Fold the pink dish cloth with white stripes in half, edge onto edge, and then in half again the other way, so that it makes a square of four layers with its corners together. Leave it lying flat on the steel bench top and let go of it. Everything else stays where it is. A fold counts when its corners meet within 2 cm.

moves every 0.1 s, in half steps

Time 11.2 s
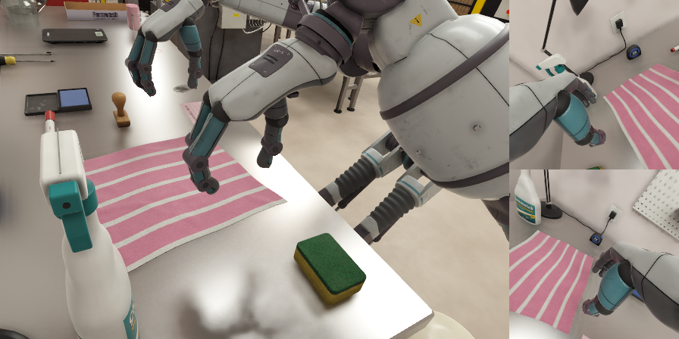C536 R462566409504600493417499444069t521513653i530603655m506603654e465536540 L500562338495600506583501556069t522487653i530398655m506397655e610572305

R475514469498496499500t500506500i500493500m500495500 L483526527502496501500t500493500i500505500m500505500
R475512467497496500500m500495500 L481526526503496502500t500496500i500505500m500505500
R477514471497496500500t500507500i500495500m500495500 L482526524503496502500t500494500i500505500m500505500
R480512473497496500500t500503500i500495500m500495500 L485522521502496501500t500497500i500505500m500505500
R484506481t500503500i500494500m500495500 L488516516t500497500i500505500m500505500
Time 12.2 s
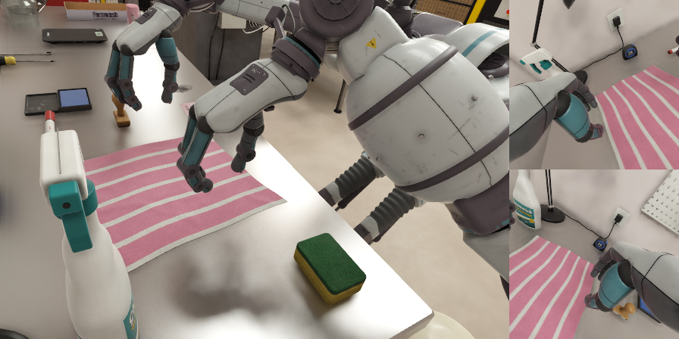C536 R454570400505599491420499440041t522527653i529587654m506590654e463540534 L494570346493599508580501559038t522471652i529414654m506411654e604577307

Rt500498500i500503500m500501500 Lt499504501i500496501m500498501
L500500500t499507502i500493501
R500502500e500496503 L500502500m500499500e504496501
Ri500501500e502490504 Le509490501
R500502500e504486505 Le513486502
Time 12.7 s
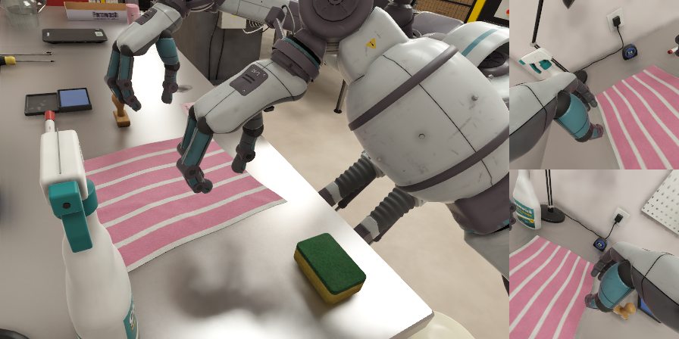C536 R454570400505599491420499440045t521525653i529590654m506591654e463539534 L494570346493599508580501559045t521475653i530409654m506410654e605576307

Re504484505 Le515484503
Re504482505 Le518480503
Re505478506 L500504500e518476503
Re505478506 Le519476504
Re505476506 Le519476504
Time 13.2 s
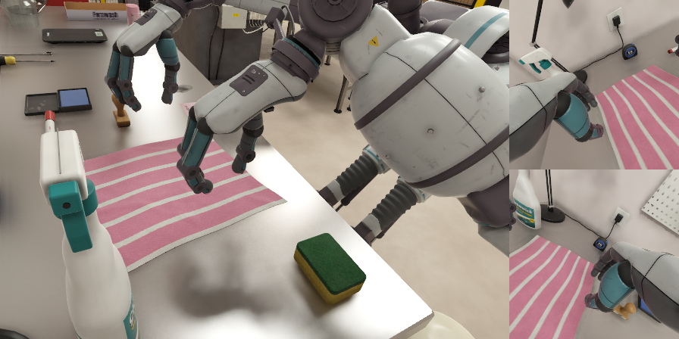C536 R454570400505599491420499440045t522525653i530591654m506591654e464534535 L494571346493599508580501559045t521475653i530409654m506410654e609571308

R500500500e505478506 L502498501e519474504
R502500501e504482505 Le515478503
Re504484505 Le513480502
R500500500e502488504 L500500500e509486501
Re500490503 Le506490502
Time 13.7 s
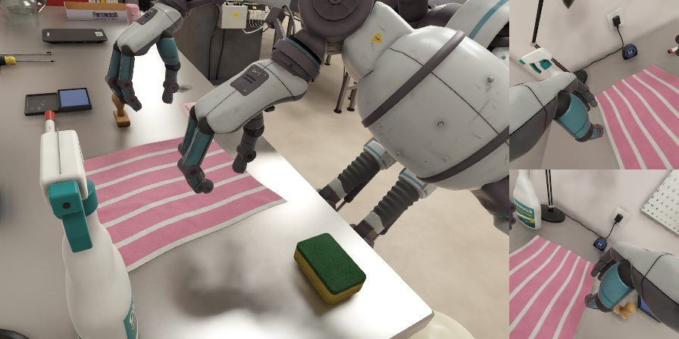C536 R455570400505599491420499440045t522525653i530591654m506591654e465529536 L494570346493599508580501560045t521475653i530409654m506410654e613566308

L500500500
hold
hold
hold
R498510499 L498510503
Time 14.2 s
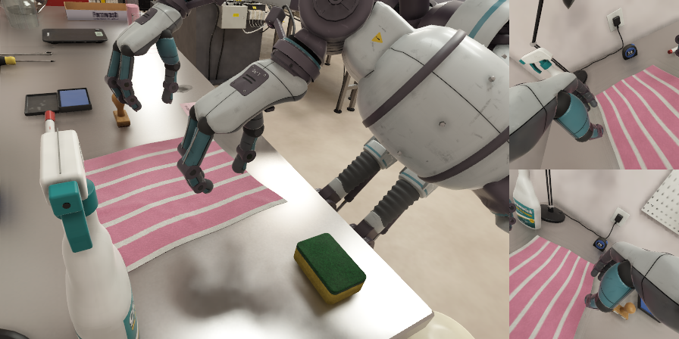C536 R454570400505599491420499440045t522525653i530591654m506591654e465529536 L494570346493599508580501560045t521475653i530409654m506410654e613565308

R497526498 L495524506
R493552492 L489550512
R490568490 L484568515
R491578489500498500500 L481580519500498500500
R493574490 L483574517
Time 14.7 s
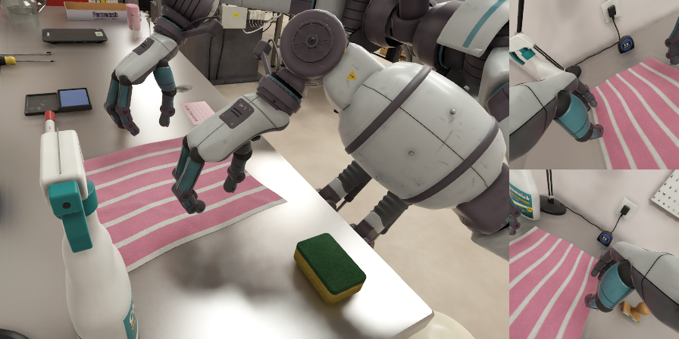C536 R453585398506599492420500440045t522525653i530591654m506591654e465536534 L491585349493599508580501560045t521475653i530409654m506410654e612572310

R496562495 L489560512
R498546496 L495548506e508514503
R498536499 L500536503
R501530498 L502530501
R500522500e500506503 L502522501
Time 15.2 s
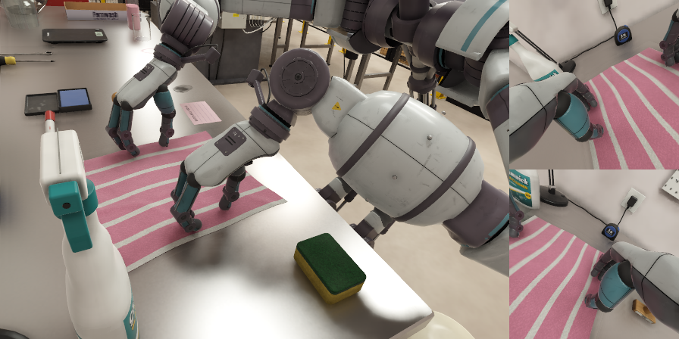C536 R452596397505599492420499440045t522525653i530591655m506591654e465542534 L490596351493599508580501560045t521475653i530409654m506410654e614576311

R500516500e500500500 L500514500
hold
hold
hold
Rm499500501 L497498498m500499501
L497490498
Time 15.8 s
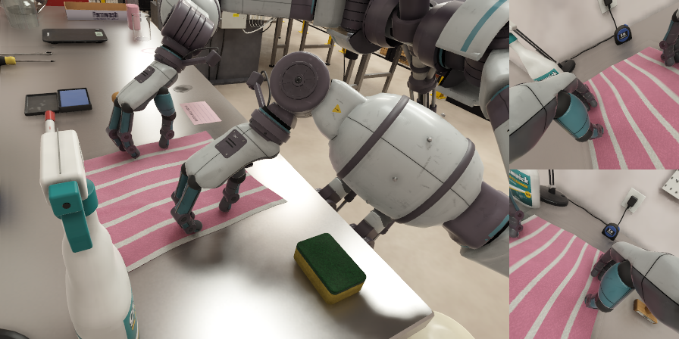C536 R452596397505599491420498440045t522525653i530591654m506590654e465542534 L490596351493599508580501560045t521474653i530409654m506410654e614577312

Rm499501502 L495490496
Rt500500501 L495496496
L497508498
R500508503500500497500 L498516499m500501500
R499510502 L498516499
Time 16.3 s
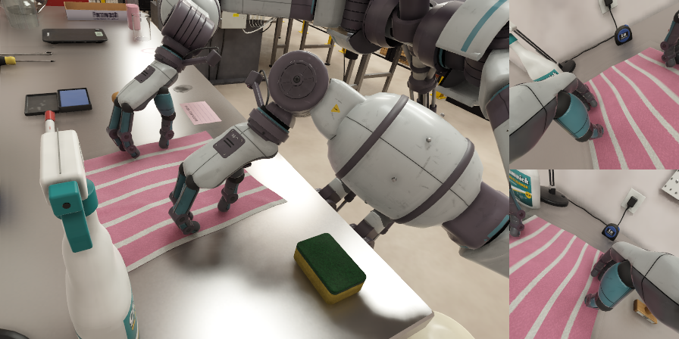C536 R452596397505599491420498440045t521525654i530591654m506590654e465542534 L489596350493599508580501560045t521475653i530409654m506409654e614577312

R499512502t500503499i500499500m500499500 L499512502t500497500i500501500m500502500
R502514501501500498500t500505499i500498500 L500512503t500496499i500502500m500501500
R505514504t501513498i500493499m500496499 L503512502t501488498i500507499m500503499
R506512505t501519496i500489498m500494499 L503512502t502481496i500511498m500506499
R504512505t501520495i500488497m500493498 L505510504t502480496i500512498m500506499
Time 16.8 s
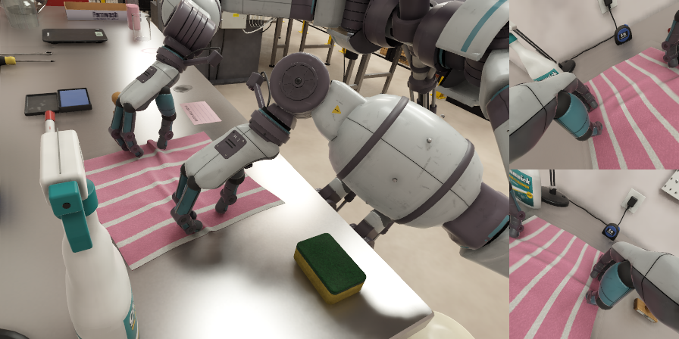C536 R453596398505599491420498439028t522537652i530584654m506587653e465542535 L490596351492599508580502560030t522464652i530416654m506412653e614577312

R504510505t501514496i500490498m500493499 L504508505t501485496i500509498m500506499
R506506505t501508498i500493499m500495500 L506506505t500491498i500507499m500506500
R506504505m500496501 L506506505t500495499i500505499m500505500
R506504505t500504500i500497500m500497501 L506504505t500496499i500504499m500504500
R504504505t500504500i500496500m500496501 L505504504t500495499i500505499m500504500
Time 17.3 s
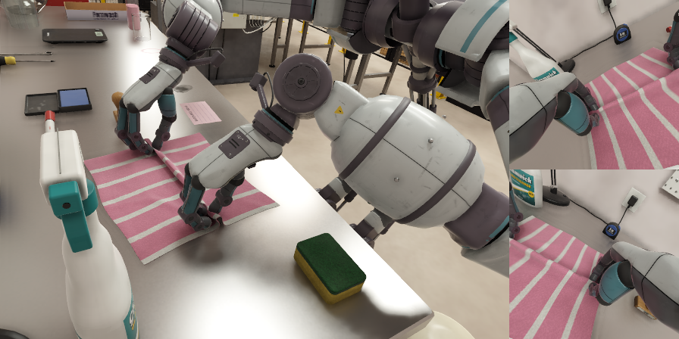C536 R454597398505599491420498439003t523552648i530573652m506578651e465542535 L491597352492599508580502560003t523448648i530427651m506422651e615577312

R504504505t500505499i500496499 L505504504
R505502506t500505499i500495499m500496501 L505502504t500496499i500504499m500503500
R505502506t500506498i500494498m500497500 L506502505t500495499i500505499m500503501
R505502504m500497500 Lt500494499i500506499
R503502502t500507498i500493498m500498500 L503500502m500502501
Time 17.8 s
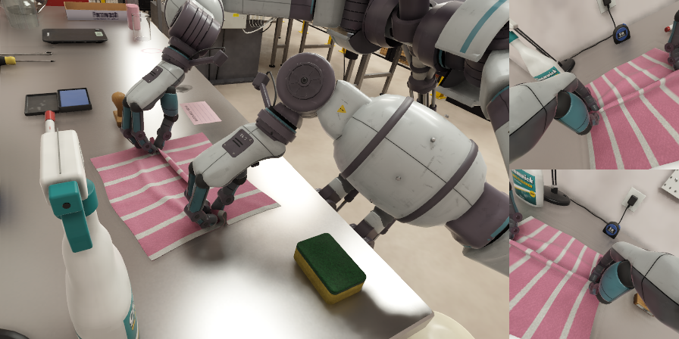C536 R455597400505599491420498439000t523553649i530572652m506572652e465542536 L492597353492599508580501560000t523447649i530428652m506427652e616577312

Rm500498500 Lt500493498i500508498m500502500
Rt500506499 Lt500492498i500509498m500503500
Rt501508497i500492497m500498500 Lt501491497
Rt501506498i500493498 Li499509497m500503500
Rt500500501i500497500m500501502 Lt501490497i499510497m500503500
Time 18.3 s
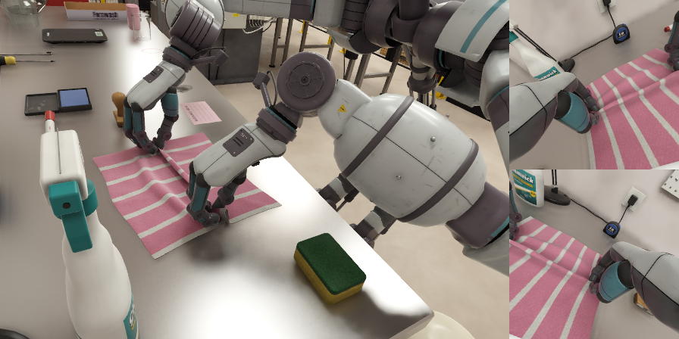C536 R456597400505599491420499439000t522554649i530572653m506570652e465542537 L493596353493599508580501560000t523447650i530428653m506430652e616577312

R500498500t500497501i499498500m500502502 L500500500t501489496
Rt500500501i499497499m500501501 L500498500i500511496
R500496500t500504499i499495499m500499500 L500496500t501488496i500512496m500502500
R498494499t500501500i500498500m500500501 L498494499
R498492499i500497500 L498492499
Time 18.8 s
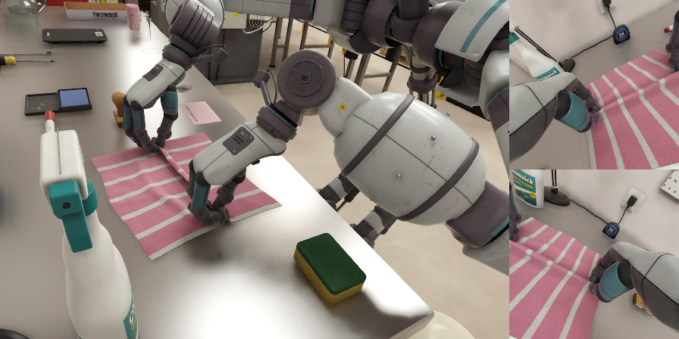C536 R455596400505599491420499439000t522551651i529571653m506570653e465542537 L492596353493599508580501560000t522447651i530428654m506432652e615577311

R500490500t500502499m500500501 L500490500t501487495i499513495m500502499
R500486500i500497499m500499499 L500486500
R500482500i500497499 L500482500
R500480500 L500478500m500502499
R500478500 L500478500
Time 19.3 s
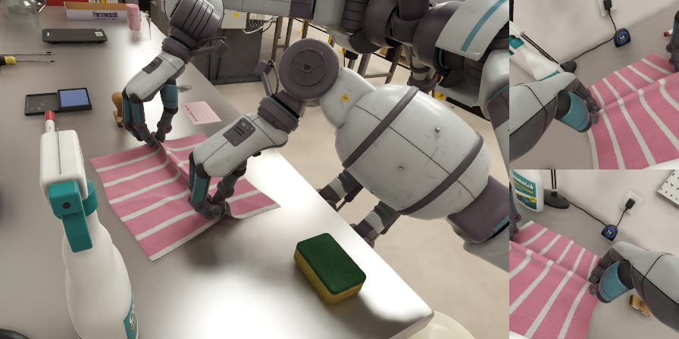C536 R456592400505599491420499439000t522551651i530570653m506570653e465540537 L493591353493599508580501560000t522446651i530428654m506433652e614576311

R500484500 L500484500
hold
hold
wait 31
R501496506 L504494505
R503490510t501502500i500498500m500500501 L506488512t501490496i499512496m500501500e494490498
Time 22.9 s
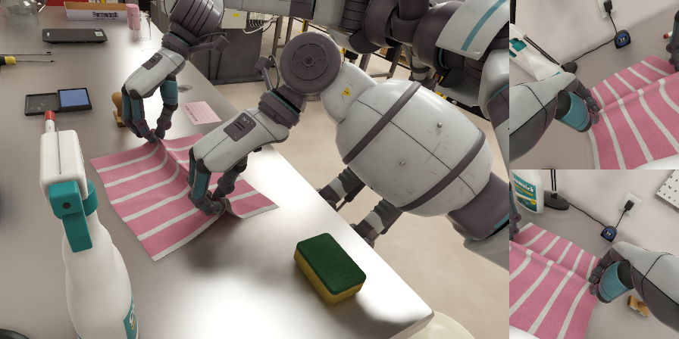C536 R456590400505599491420499439000t521551651i530570653m506570653e465539537 L493590353493599508580501560000t522446651i530428654m506433652e614575311

R506478519500498500500t501501500i500499500 L511478525500498500500t501492497i499510497e488488499
R510468527500496500500 L517470535498496499500t501493498
R513456537500494500500t501501500 L523456547498494499500t501493498i500509497m501500500
R515450543500492500500 L527448554500492500500t501493498
R516442549499490502500 L531442562499490502500t501494498e456478503
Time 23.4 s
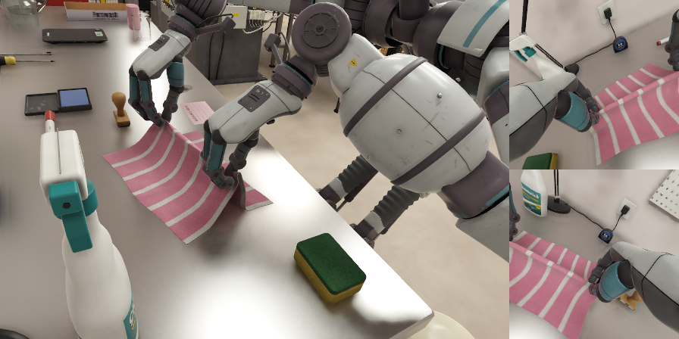C536 R458582407505599491423498436000t521551651i530570654m506570654e467535544 L497581362492599507577502564000t522447651i530429654m507433653e609573311

R518438550499490502500t501502500i500498500 L532438565499490502500m499500500e455444494
R519436551498490499500t501503499i500497499m500499499 L533436566498490499500i500508497e455410487
R519436551498490499500t501505499i500496499 L534434565498490499500e458388486
R518436550500490500500t501506498i500495498m500498499 L533434566498490499500e457378491
R516436549499490502500t501507498i500494498m500498500 L533436564500490500500t500495498e458380499
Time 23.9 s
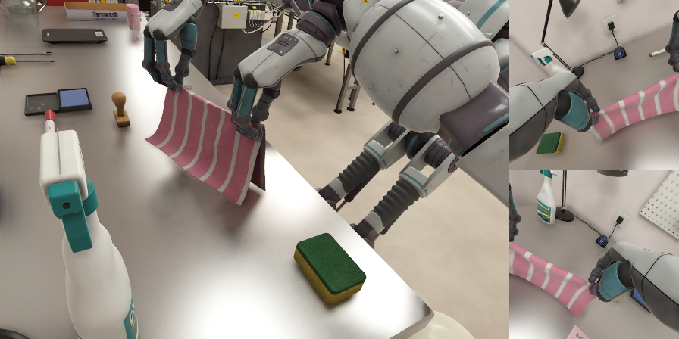C536 R463566420505599490429496430000t521551652i530570654m506569653e471529558 L506566379490599505571504570000t522447651i530429654m506432653e598552309

R509448539501492498500t501505498i500495498m500499500 L523446549501492498500e465398504
R501462523502492497500t501504499i500496499 L511460533502492497500e475420504
R484488495506494495500t501506498i499495498 L491486506506494492500i499507498e496438499
R469510475509496491500t501502500i500497499m500501501 L475508479509496491500e515454496
R459530455513498489500t501500500i500498499 L460530456513498489500e531470491
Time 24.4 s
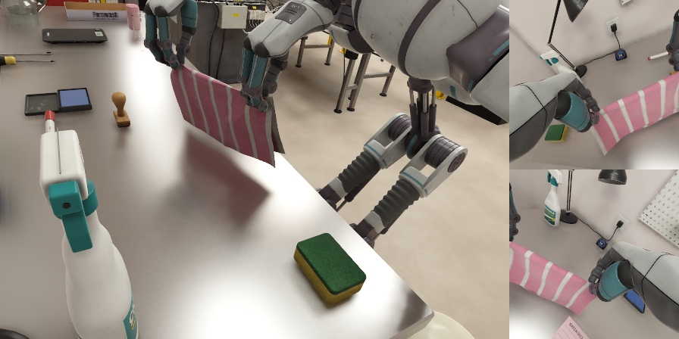C536 R462558424508599493433500426000t521552652i530570654m506568653e472526560 L507558385493600507567500574000t522448651i530429654m506432653e594532310

R453546446513500489500t501501500 L456544445513500489500e531492491
R451550442513500489500e477504426 L451550442513500489500e527510490
R450556446513500489500t501503499i500497499 L453556443514500491500
R453556449513500489500t501504499i499496499m500499500 L453558446514500491500
R455558447513500489500t501505499i499495499 L453560446513500489500
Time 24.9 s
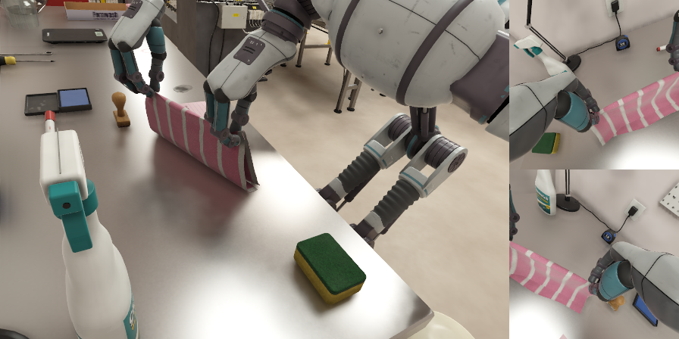C536 R450571411519598505434516426000t522551652i530570654m506568654e466528542 L496571372503598518566485574000t522448651i530429654m506432653e599535308

R455558447513502489500t501506498m500499499 L453560446513500489500
R453560449513502489500t501508498i500493498m500498499 L453560446513500489500e497526500
R453558449511500491500t501508497 L455560447514500491500e489532505
R455554450511500491500 L455560447513500489500e486538505
R460552453511500491500 L459556450511500491500
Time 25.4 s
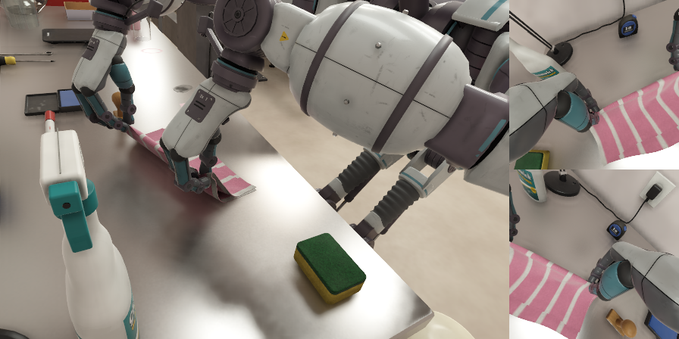C536 R439585398529594516437531429000t521552652i530570654m506566653e464534521 L484585360513595530564469571000t522448651i530429654m506432653e596543309

R465544460510500493500m500499500 L465548457510500493500
R474532471507500498500 L475534469506500495500
R483520483504500498500 L486520482504500498500
R493508492 L493508492
Rt501505499i500495499m500501500
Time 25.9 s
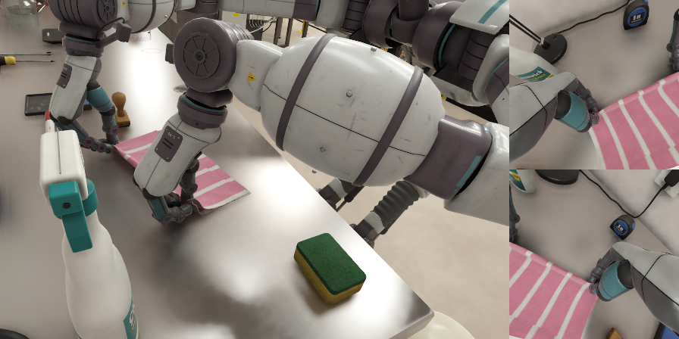C536 R433593392534592521439539431000t521552652i530569654m506566653e464537508 L479593353518592535562462568000t522448651i530429654m506432653e593547310

Rt501502499i500497499
Rt501502500
hold
L500500500
hold
R500500500
hold
Lt501495499
Rt501499500i500499500m500502501 Lt501499500i500504499m500498501
Rt501495500i500501500m500504501 Lt500505502i500501500m500497502
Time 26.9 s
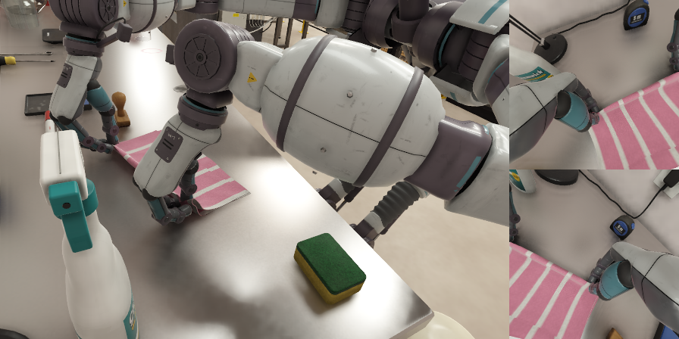C536 R433593392533592521438538431000t521551653i530570654m506567653e464537508 L479593353517592535562462569000t522448652i530429654m506432653e594547310

Rt501493501i500502500m500504501 Lt500508502i500499500m500496502
Lt500508502m500497501
hold
Rt500497500i500503500m500503500 Lt500503500i500498500m500498500
Rt500496500i500504500m500504500 Lt500504500i500496500m500496500
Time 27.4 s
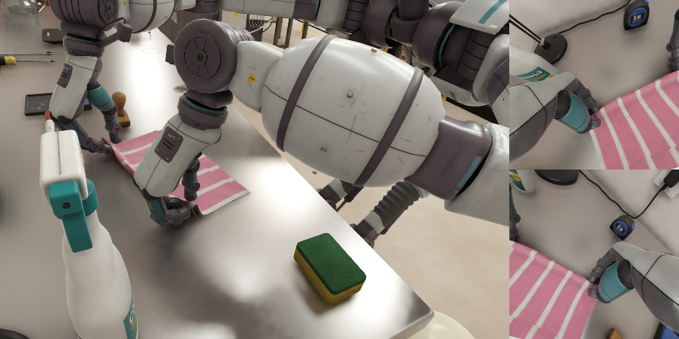C536 R433593392533592521438538431007t522544653i530572654m506572654e464537508 L479593353517592535562462569008t521457654i530428654m506428655e594547310

hold
Lt500502500
hold
hold
R498498499t500498500i500502500m500502500 L498498499t500502500i500498500m500498500
R497492498499500502500t500496500i500504500m500504500 L498492496t500504500i500496500m500497500
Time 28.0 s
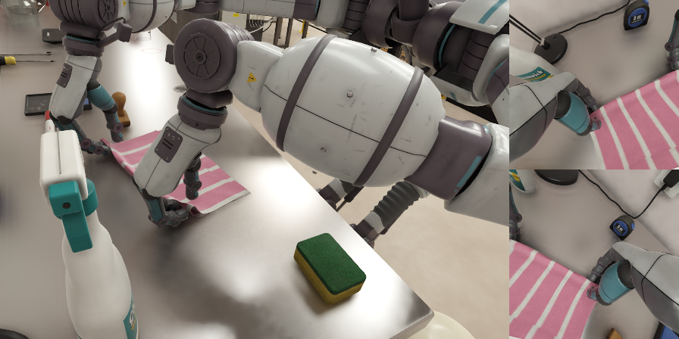C536 R433593392533592521438538431016t521540653i530576654m506576654e464537508 L478592353517592535562462569017t521460654i530424654m506423655e594547310

R495484494t500498500i500502500m500502500 L495482494499500502500t500502500i500498500m500498500
R491470489498500503500t500496500i500504500m500504500 L490470490496500502500t500504500i500496500m500496500
R491460486498502503500t500498500i500502500m500502500 L487460488496502502500t500501500i500499500m500498500
R495456486496506505500t500495500i500505500m500505500e503470500 L483454490496508505500t500505500i500495500m500495500
R504460491495512506500t500498500i500501500m500502500 L481460496498516506500t500501500i500499500m500499500
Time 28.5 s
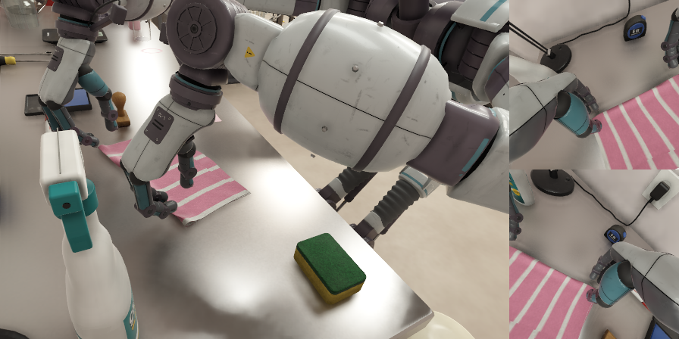C536 R431584389531593518435534432027t521535653i530582654m506582654e464533507 L475584350516593532566466567026t521465654i530419654m505418655e592544310

R515468496494520508500t500496500i499504500m500504500 L482468504499524509500t500505500i500496500m500496500
R526480502496526509500t500498500i499501500m500501500 L483480513501530508500t500501500i500499500m500499500
R532486504496530509500t500496500i500503500m500503500 L485486517503536510500t500504500i500496500m500497500
R535488506499532509500t500498500 L485490521503538510500t500501500i500499500m500499500
R538492508499532509500t500498500i500503500m500502500 L485492521502540511500t500503500i500497500m500497500e500504500
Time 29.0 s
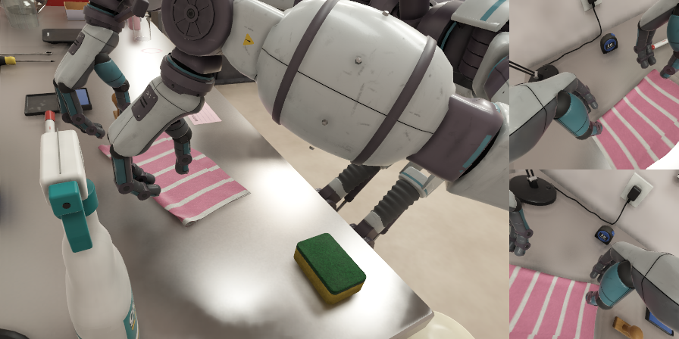C536 R438580389527596508418527449034t521531653i530585654m506585654e464528512 L471579354518594528585471545033t521469654i530415654m505415655e591544311

R538490508499532509500t500498500m500502500 L485492521503540510500i500499500m500499500e497502500
R537488507496532509500 L486490519503538510500i500498500m500498500
R537490507496532509500i500501500 L485490521503538510500t501502500
R538490506499532509500m500501500 L485490521503538510500
R540490507499532509500t500499500i500501500 L485492521503540510500i500499500m500499500
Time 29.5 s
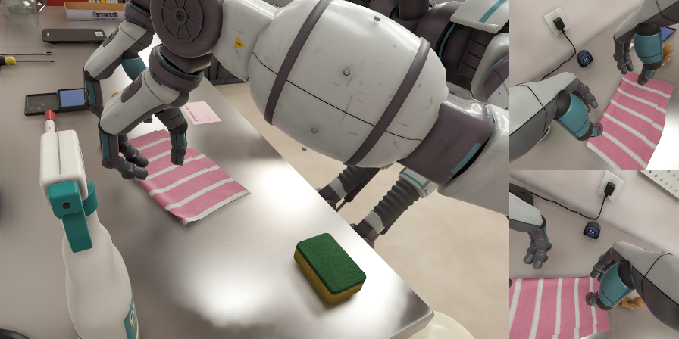C536 R448577390519598498405518474037t521529653i530587654m506587655e464524515 L468577359519596523597478513038t521471653i530413654m505413655e589545311

R539490504499532509500 L486492519503540510500t500501500
R538490506499532509500t501498500i500501500m500501500 L485490521505538511500i500499500m500499500
R539490504499532509500 L485490521503538510500
R540490507499534509500i500501500m500501500e504478478 L485492521503538510500t500501500i500499500m500499500e481506509
R540492507499532509500 L485490521503540510500e477504511
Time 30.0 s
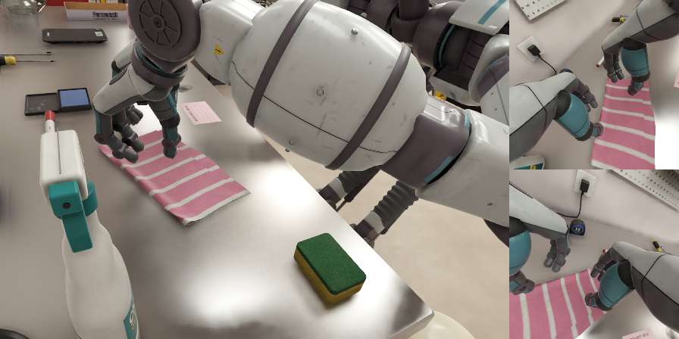C536 R457575391510599490401510502040t522527653i530588654m506588655e465520511 L464575364517597519597487478040t521472653i530412654m505412655e585548314

R538490506499532509500t500499500i500501500m500501500 L485490521503540510500t500501500i500499500m500499500e473508513
R539492504499532509500 L485490521503540510500t500501500e469510515
R539492504499532509500i500501500m500501500e507482463 L485492521503538510500t500502500i500499500m500499500e469510515
R541490505499532509500e511462461 L486490519503538510500t500501500e468508516
R540490507500532507500t500499500i500501500m500501500e517446460 L487492521502538507500t500501500i500499500m500499500e467508518
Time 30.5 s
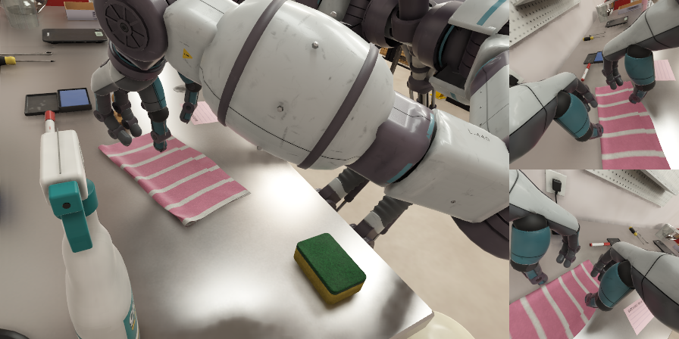C536 R466572393498599486405503530042t522527653i530589655m506589655e466515504 L460572369515598515584495446042t521473653i530411655m505411655e578550317

R539488504500532507500e520436455 L486488522501540508500t500501500e463506520
R539492504500532507500t500499500i500501500m500501500e523438455 L487492521501538508500i500499500m500499500e462508522
R535490503500528507500t500499500e525438459 L487492518502534507500e467504521
R528492503498524506500e525442466 L489494515502528507500
R519494501499516504500e521454475 L492494511502520504500
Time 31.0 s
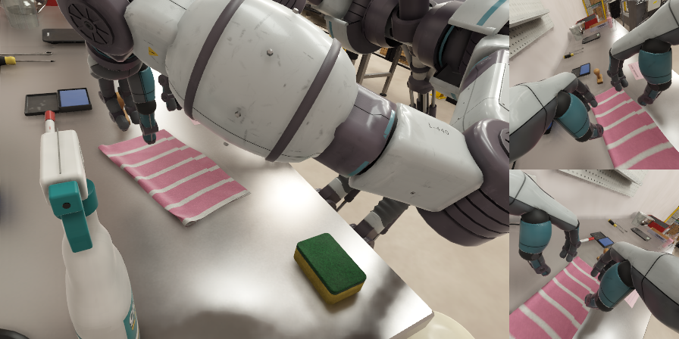C536 R475570393489598485415498552044t521526653i530590655m506590655e472500495 L457570374512599512565502424044t521474653i530410655m505410655e570551322

R512498501500510503500e515468483 L495496506500512503500
hold
L500502500
R500500500501500498500
hold
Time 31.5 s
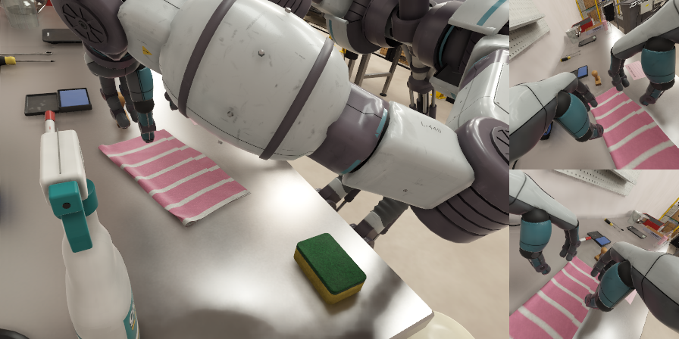C536 R475570394488598486416497554044t521526653i530590655m506590655e474496492 L457570374512599512562502422044t521474653i530410655m505410655e568552323

hold
R500502503501502498500e502494501 L508504496500502500500
R498504506502504497500e506486499 L517512490497504500500
R498508513505508496500e507480500 L538526478496506502500
R496510519506512495500e508480499 L554536470495510504500
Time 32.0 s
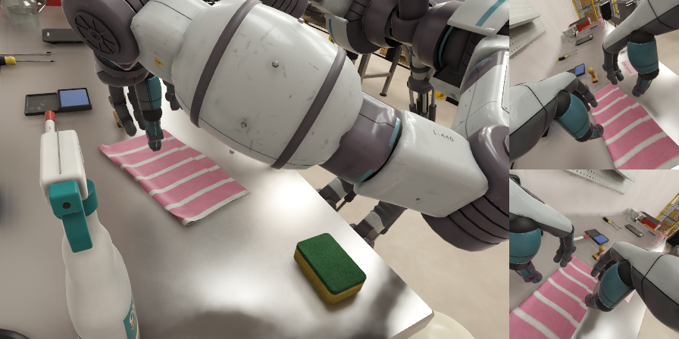C536 R475571396490599488418498557044t521526653i530590655m506590655e474493492 L462573371511599510560501420044t521474653i530410655m505410655e572553321

R495512524508514493500e511474498 L570544462494512505500
R494514525509516491500e514468498 L573548462492514504500
R494518525509516491500e510480497 L576546464492514504500
R495520524508516493500e501498498 L577544470493516502500
R496530519508514493500e494516495 L583534479493516502500
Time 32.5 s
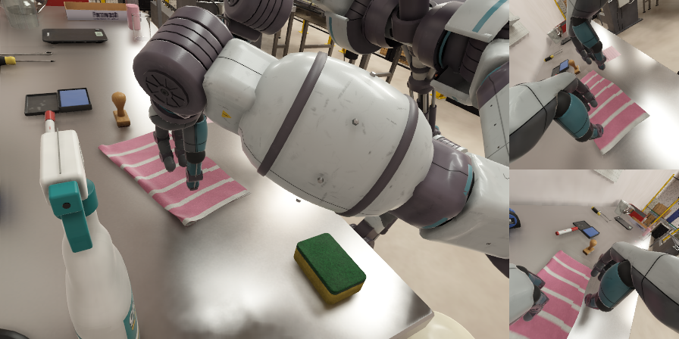C536 R474576402495600495427500568044t521526653i530590655m506590655e476489492 L480585362507600502550498413044t521474653i530410655m505410655e589558313

R498538513508512493500e493522490 L587526489490516503500
R501548508508510493500e499514482 L588518498490516503500
R502548507505510494500e509496474 L585516503492516504500
R502546504502506497500e508494479 L565514503495512504500
R500540503501504498500 L543518502497508500500
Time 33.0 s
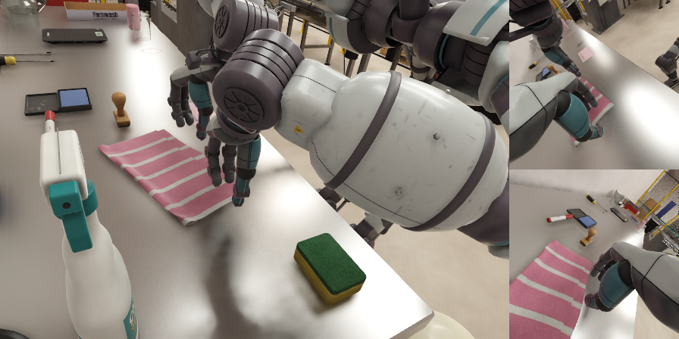C536 R475587404500600500432500573044t521526653i530590655m506590655e477491487 L499590361502600494539493408044t521474653i530410655m505410655e608559308

R499538502 L518520503
R497538500 L503522502
R500536500 L499522502
R501532498 L502520501
R501524498 L503514500
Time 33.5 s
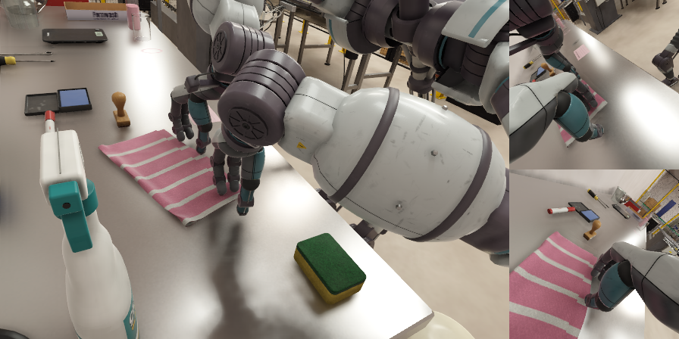C536 R475596404500600500432500574044t521526653i530590655m506590655e475496485 L501595361503600494538493408044t521474653i530410655m505410655e610561308

R500518500 L500510500
R499510502 L498506499
hold
Lm501499500
hold
Li500499500
Lm500499500
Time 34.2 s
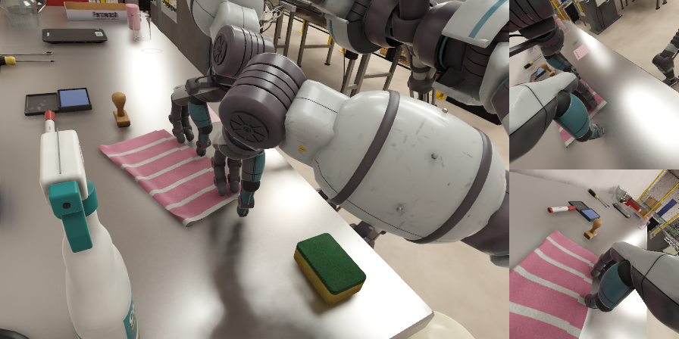C536 R474597404500600499432501574045t521525653i530590654m506590655e475497485 L501595361503600494538494408044t521474653i530410654m506410654e611562308

L501506498498504499500
L502504497498506499500
L504504495500506500500i500499501
L502506494500506500500
Ri500501501 L502506494498506499500
